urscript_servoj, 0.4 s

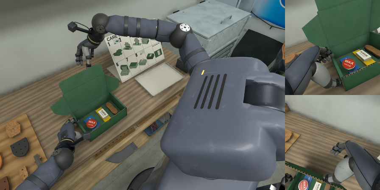R joints 108 25 -98 72 99 -63 60, 655 -47 1102, -19 42 -89, 97 -4 -22, 68, tips 15 5 124, 24 88 126, 6 88 125, -10 40 67, -21 39 60. L joints 82 60 -108 125 12 -38 105, 505 125 897, 19 -44 -88, -96 11 -27, 67, tips 14 -8 124, 24 -93 124, 4 -87 125, -13 -88 121, -28 -90 109. Torso joints 666. Base. Camera 83 173 1578, 42 -47 -78, -72 -70 4
servoj([1.8899, 0.4401, -1.7121, 1.2555, 1.7313, -1.1046, 1.0557]) # right
rq_move(74) # right
set_thumb([0.015, 0.005, 0.124]) # right
set_index([0.024, 0.088, 0.126]) # right
set_middle([0.006, 0.088, 0.125]) # right
set_ring([-0.010, 0.040, 0.067]) # right
set_little([-0.021, 0.039, 0.060]) # right
servoj([1.4301, 1.0473, -1.8884, 2.1873, 0.2123, -0.6681, 1.8381]) # left
rq_move(78) # left
set_thumb([0.014, -0.008, 0.124]) # left
set_index([0.024, -0.093, 0.124]) # left
set_middle([0.004, -0.087, 0.125]) # left
set_ring([-0.013, -0.088, 0.121]) # left
set_little([-0.028, -0.090, 0.109]) # left
set_torso([0.666])
set_base([0.000, 0.000, 0.0000])

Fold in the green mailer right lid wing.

servoj([1.9843, 0.5662, -1.7820, 1.7190, 1.3791, -0.9726, 1.4730]) # right
rq_move(83) # right
set_thumb([0.015, 0.009, 0.124]) # right
set_middle([0.006, 0.087, 0.125]) # right
servoj([1.4416, 1.0301, -1.9084, 2.1643, 0.2617, -0.6656, 1.8197]) # left
rq_move(83) # left
set_thumb([0.015, -0.007, 0.124]) # left
set_index([0.021, -0.087, 0.125]) # left
